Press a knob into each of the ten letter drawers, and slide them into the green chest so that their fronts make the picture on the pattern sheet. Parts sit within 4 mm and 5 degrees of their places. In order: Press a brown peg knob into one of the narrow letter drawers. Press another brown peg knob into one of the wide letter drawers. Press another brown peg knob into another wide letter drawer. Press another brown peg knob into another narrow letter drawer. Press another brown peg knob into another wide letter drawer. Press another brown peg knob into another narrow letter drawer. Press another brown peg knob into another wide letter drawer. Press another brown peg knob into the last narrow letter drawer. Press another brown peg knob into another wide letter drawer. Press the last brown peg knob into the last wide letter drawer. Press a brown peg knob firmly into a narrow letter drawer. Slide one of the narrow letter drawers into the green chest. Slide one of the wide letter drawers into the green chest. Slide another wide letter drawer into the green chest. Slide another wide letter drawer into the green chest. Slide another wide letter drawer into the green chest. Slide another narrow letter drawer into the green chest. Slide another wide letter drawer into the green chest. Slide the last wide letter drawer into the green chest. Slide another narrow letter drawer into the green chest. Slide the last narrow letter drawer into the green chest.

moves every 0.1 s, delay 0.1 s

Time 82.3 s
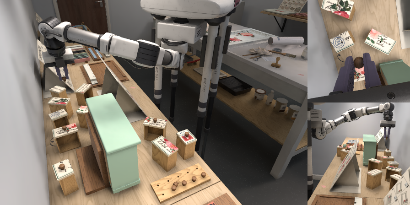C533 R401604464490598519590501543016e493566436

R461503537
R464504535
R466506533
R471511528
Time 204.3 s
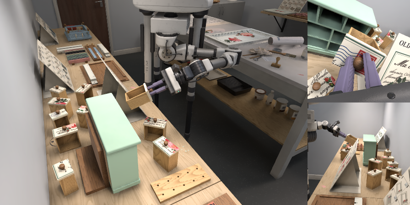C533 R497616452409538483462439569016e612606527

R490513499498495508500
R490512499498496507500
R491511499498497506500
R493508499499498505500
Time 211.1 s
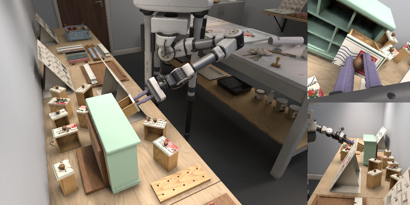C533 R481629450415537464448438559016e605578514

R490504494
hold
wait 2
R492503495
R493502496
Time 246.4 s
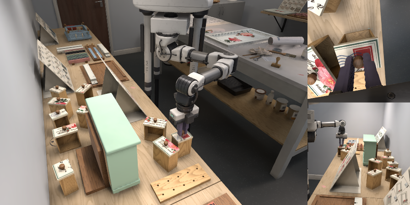C533 R532649419499600501588500547016e592597486

R500504500
R500504500
R500504500
R500505500
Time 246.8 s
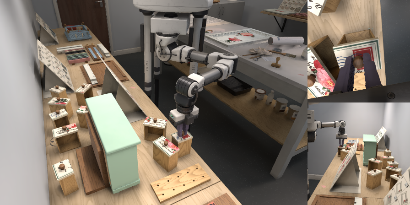C533 R532650419499600501588500547016e592598486

R500506500
R499507500
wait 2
R500505500
R500503500
R499501500
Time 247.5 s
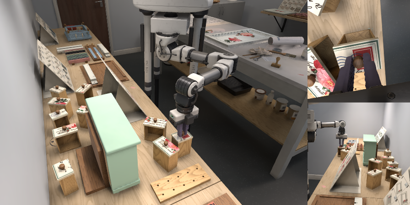C533 R532650419499600501588500547016e592598486

R499500500
R499499500
R500498500
hold
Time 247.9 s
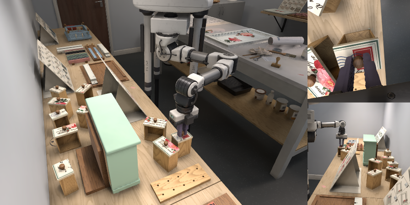C533 R532650419499600501588500547016e592598486

hold
hold
hold
R500502500
hold
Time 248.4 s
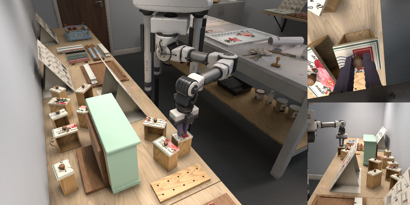C533 R532650419499600501588500547016e592597486

R500502501500500500540
R501501501500500500540
R501501500500500500540
R500501500500500500540
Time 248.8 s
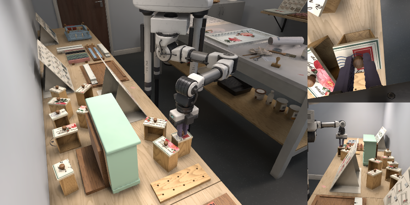C533 R532650419499600501588500547016e592598486

R500501500500500500540
R500501500500500500540
R500500500500500500540
R500500500500500500529
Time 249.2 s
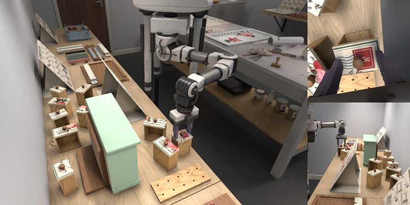C533 R532650419499600501588500547056e592598486

hold
hold
hold
hold
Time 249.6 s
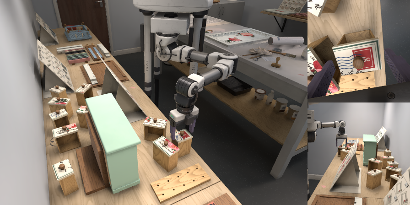C533 R532650419499600501588500547085e592598486

hold
R500501500
R500503500500501500500
R499505500
R499506500500502500500
R499505501
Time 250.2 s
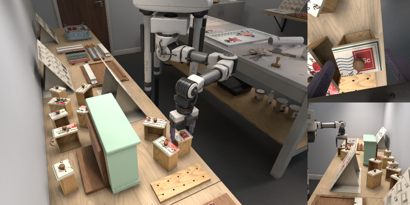C533 R532652419499600501589500546085e592598486

R499504501
R500504501500501500500
R500503500
hold
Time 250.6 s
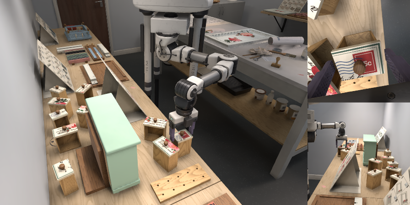C533 R532653419499600501590500544085e592599486

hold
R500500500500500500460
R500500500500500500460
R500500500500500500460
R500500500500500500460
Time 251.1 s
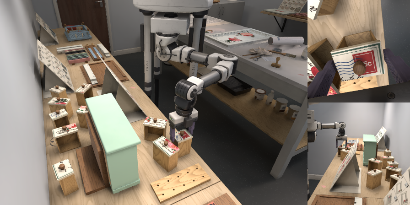C533 R532654419499600501590500544075e592599486

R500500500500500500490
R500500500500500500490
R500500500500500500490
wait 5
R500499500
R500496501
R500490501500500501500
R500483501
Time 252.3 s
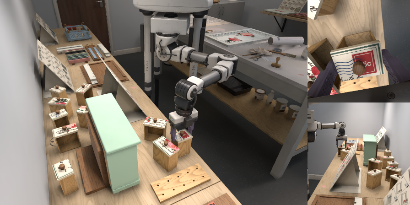C533 R532653419499600501590500544074e592599486

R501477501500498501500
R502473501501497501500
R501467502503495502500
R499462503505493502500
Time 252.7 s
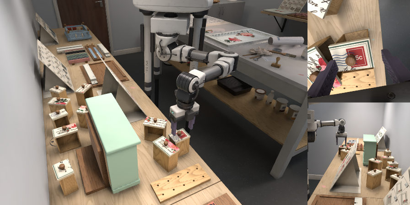C533 R532644420497600501589502546075e592595487

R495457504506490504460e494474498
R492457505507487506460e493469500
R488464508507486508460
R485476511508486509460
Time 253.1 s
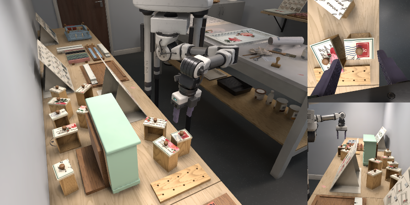C533 R531628421491599509582502558055e590585487

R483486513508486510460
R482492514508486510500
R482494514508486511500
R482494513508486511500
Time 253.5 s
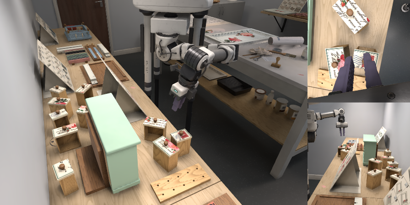C533 R524620426476596516568505573010e591584488

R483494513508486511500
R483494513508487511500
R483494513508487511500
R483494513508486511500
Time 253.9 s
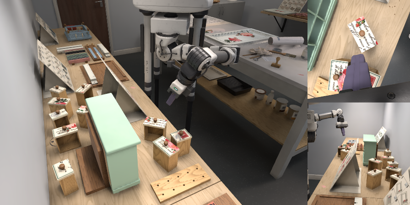C533 R517618432458589520551505586000e594588490

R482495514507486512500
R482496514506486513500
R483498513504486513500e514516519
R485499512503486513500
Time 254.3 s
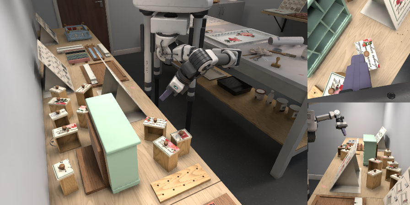C533 R509615437440578518533503594000e598594495

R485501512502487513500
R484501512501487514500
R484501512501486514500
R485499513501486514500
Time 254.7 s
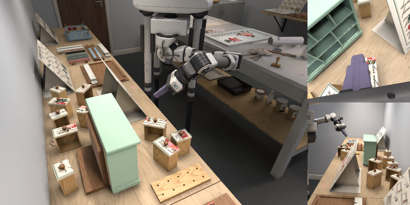C533 R503615442425565507513504599000e604602504

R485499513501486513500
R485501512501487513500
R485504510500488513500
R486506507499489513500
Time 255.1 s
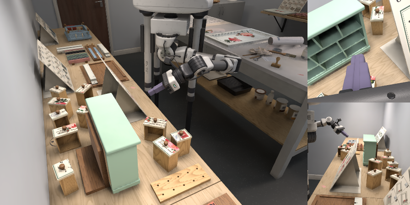C533 R497615447414550492492503600000e608611514

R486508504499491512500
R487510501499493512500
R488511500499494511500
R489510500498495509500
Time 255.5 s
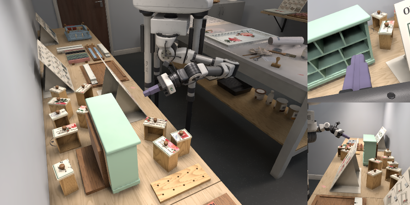C533 R491618449408534480479501598000e609620521

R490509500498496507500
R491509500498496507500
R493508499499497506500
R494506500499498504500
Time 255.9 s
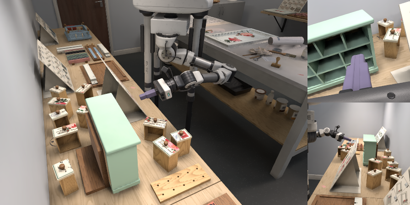C533 R487622449406522473472501596000e608629524

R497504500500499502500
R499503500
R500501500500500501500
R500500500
